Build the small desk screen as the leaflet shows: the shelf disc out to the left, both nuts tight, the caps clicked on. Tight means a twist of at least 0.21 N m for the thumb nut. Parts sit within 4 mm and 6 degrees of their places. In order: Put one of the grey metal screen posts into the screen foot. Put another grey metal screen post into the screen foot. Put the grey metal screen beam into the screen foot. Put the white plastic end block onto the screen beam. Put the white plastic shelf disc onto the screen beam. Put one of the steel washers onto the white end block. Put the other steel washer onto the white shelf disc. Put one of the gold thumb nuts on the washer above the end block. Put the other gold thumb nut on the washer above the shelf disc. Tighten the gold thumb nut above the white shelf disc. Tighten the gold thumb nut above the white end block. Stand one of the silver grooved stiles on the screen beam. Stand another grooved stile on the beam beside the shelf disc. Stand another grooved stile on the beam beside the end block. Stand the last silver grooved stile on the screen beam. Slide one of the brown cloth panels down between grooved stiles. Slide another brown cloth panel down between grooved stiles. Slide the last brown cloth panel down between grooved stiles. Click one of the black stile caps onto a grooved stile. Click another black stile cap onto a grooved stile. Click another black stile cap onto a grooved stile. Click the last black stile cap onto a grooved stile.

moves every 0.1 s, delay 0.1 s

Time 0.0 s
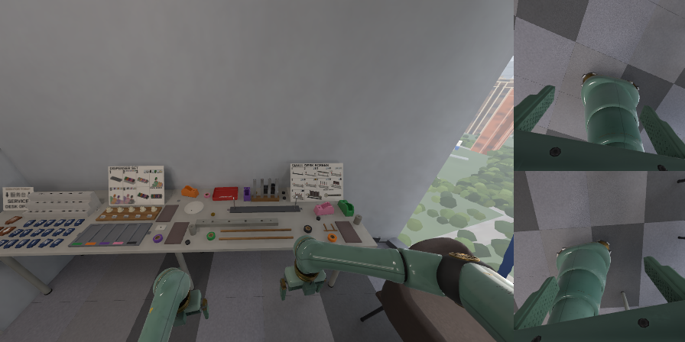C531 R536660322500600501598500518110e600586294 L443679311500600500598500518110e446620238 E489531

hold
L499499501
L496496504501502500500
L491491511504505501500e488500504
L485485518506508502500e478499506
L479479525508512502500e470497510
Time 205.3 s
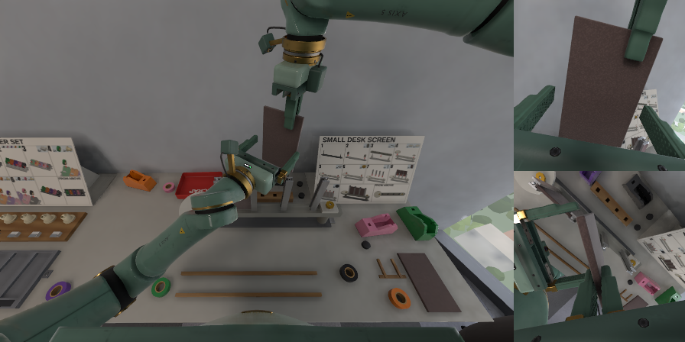C547 R520554337500600500554500584007e581505299 L512569338557502582582500443110e426608267 E500547

R540504514500476500500 L459509510484502513500
R544506515500473500500 L446518507480502517500e446466520
R544508515500473500500 L440525498478503519500e440461511
R538509512500477499500 L438530489477503519500
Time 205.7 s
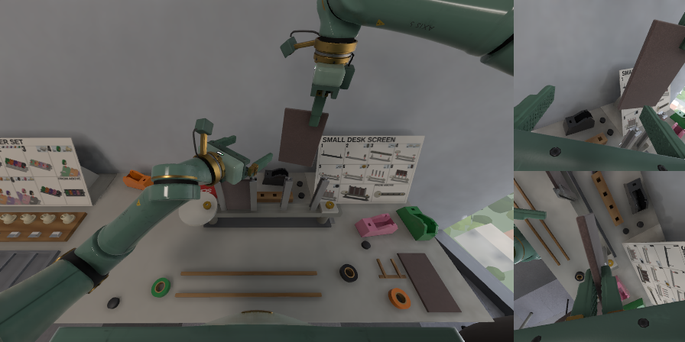C547 R536556343499600499522501597007e591512298 L494573341556531577580502440110e411598274 E500547

R528509508500482499500 L439532482477502519500
R516507504501489500500 L440532478478502519500
R507503502501495500500 L441533475477502519500
L441533472477502518500
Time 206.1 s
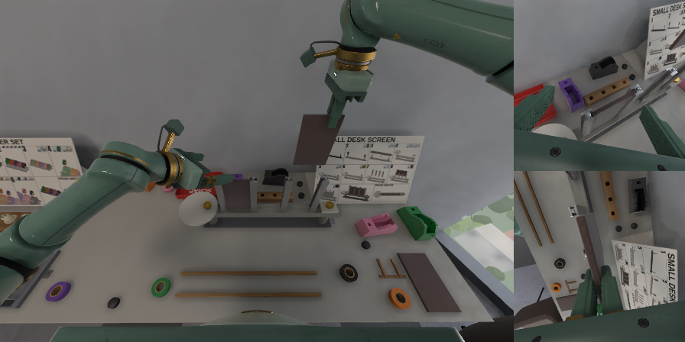C547 R546559346500600500501500600007e598519297 L472584335548562562577504437110e388583271 E500547

L442533469477502519500
L443533466477503519500
L445531464477503519500
L448530460477502518500
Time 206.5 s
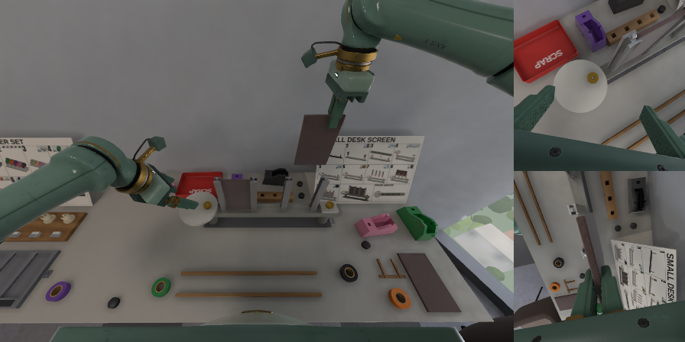C547 R547559346500600500500500600007e598519297 L446599321527590533574503432110e374568263 E500547

L452528457478502518500
L461523458481502516500
L474516464485502513500
L485509476490501508500
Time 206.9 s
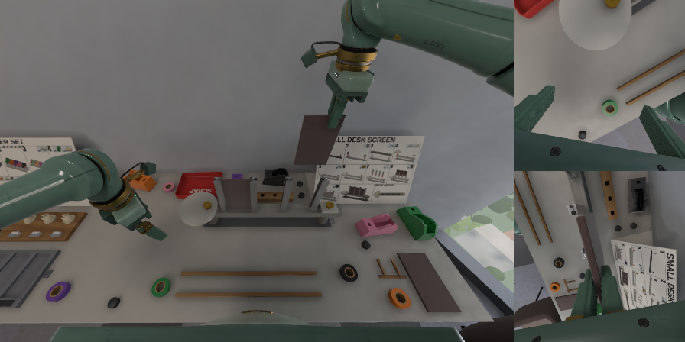C547 R547559346500600500500500600007e598519297 L428610304505600507571501430110e368560256 E500547

L494504489495500504500
hold
L500501499
hold
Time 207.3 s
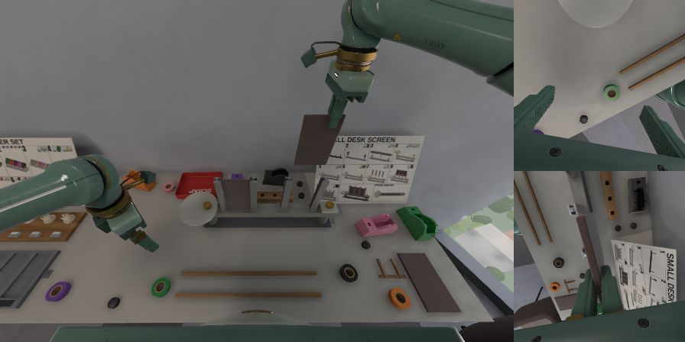C547 R547559346500600500500500600007e598519297 L426611300500600500571500429110e368559256 E500547

R499500492500500501500
R497503479500500502500
R497506473500500504500
R498509476499500505500
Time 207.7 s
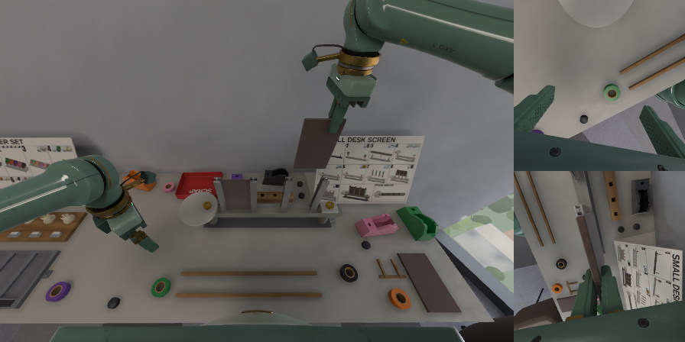C547 R546560341498600501500499600007e601519296 L425611300500600500571500429110e368559256 E500547

R500508484499500504500
R500505493
R500501498
hold
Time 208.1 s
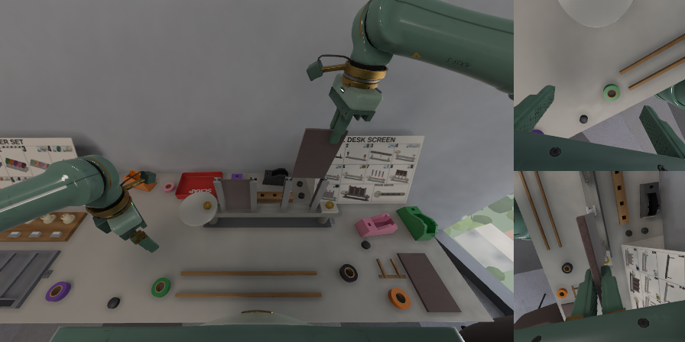C547 R546563336494600500500500600007e606522293 L425611300500600500571500429110e368559256 E500547

hold
R500500499
R500503499
R500504500
R501504500
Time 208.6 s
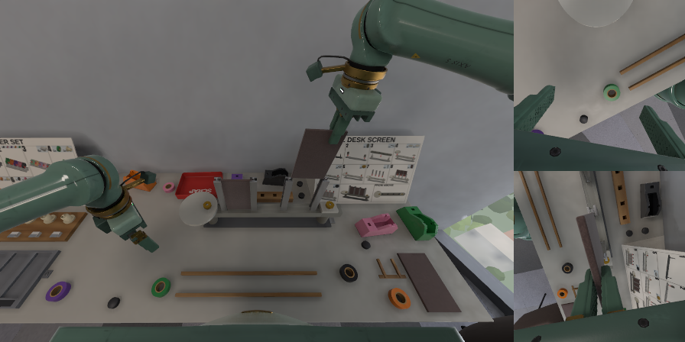C547 R546563336494600500500500600007e606522293 L425611300500600500571500429110e368559256 E500547

R501504500
R501504499
R500503499500500499500
R499503499
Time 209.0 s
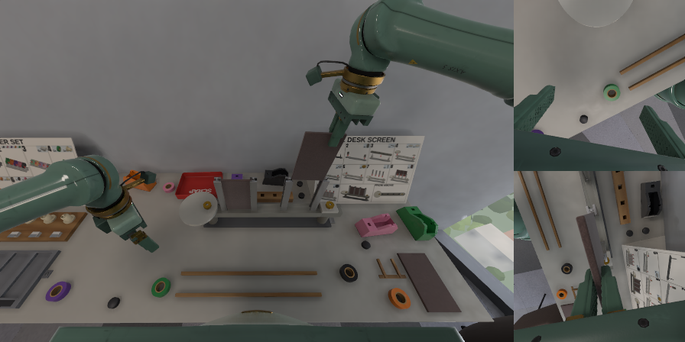C547 R546565336494600500500500600007e606524293 L425611300500600500571500429110e368559256 E500547

R498504499500500498500
R497504499500500498500
R498502500500500498500
R499501500
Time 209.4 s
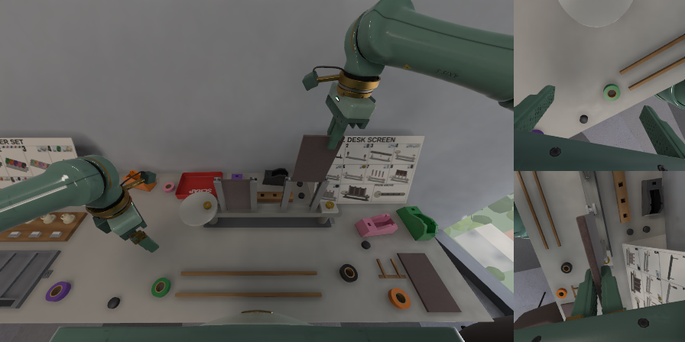C547 R546567336496600500500500600007e605524294 L425611300500600500571500429110e368559256 E500547

hold
hold
hold
R498507499500500499500
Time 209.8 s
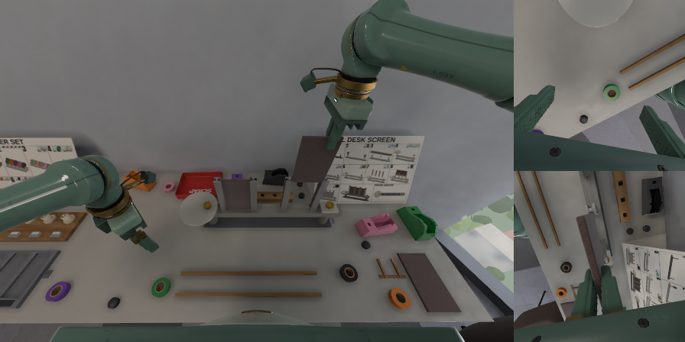C547 R545568336497600500500500600007e605524294 L425611300500600500571500429110e368559256 E500547

R497516499500500498500
R498526499
R500533500
R501539499
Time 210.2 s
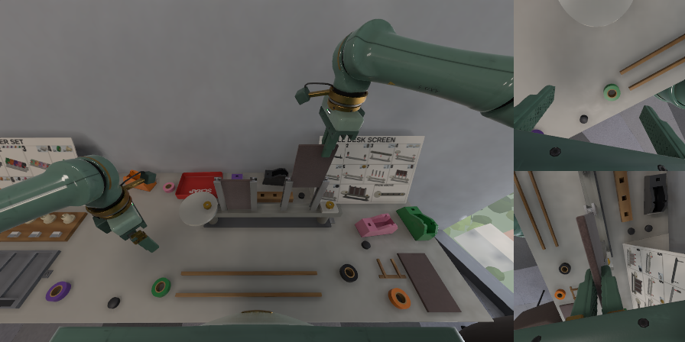C547 R544575336499600500500500600007e605527295 L426611300500600500571500429110e368559256 E500547

R500542499
R500543499
R500542499
R500539499
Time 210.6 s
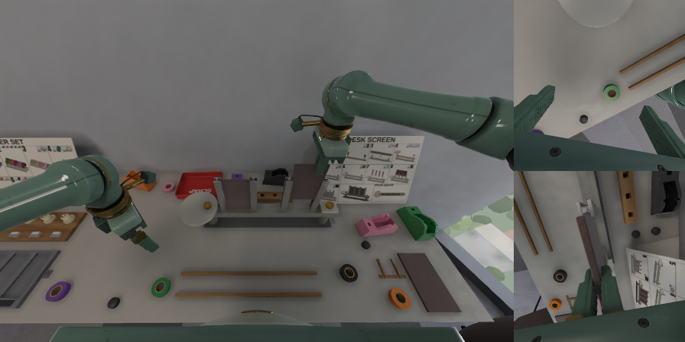C547 R544591336499600500500500600007e605537296 L425611300500600500571500429110e368559256 E500547

R500534499
R500525499
R500517499
R500508499
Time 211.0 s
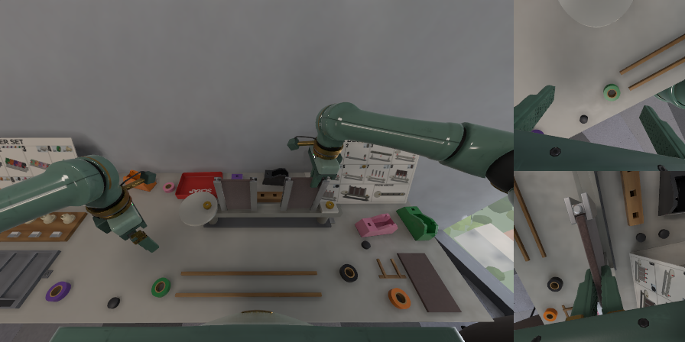C547 R544606336499600500500500600007e605546295 L425611300500600500571500429110e368559256 E500547

hold
hold
R500500499500500500515
hold
R500500500
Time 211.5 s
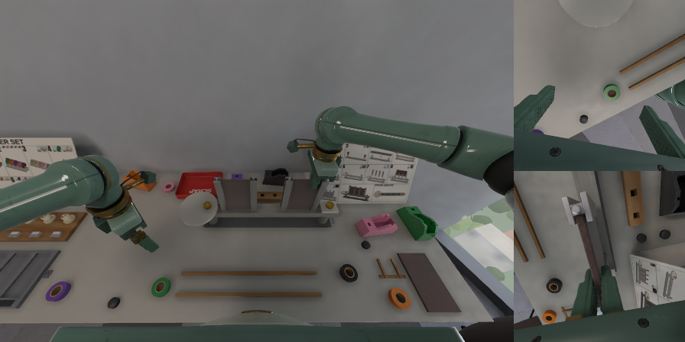C547 R544607336499600500500500600008e605547295 L425611300500600500571500429110e368559256 E500547

hold
hold
hold
R501484499
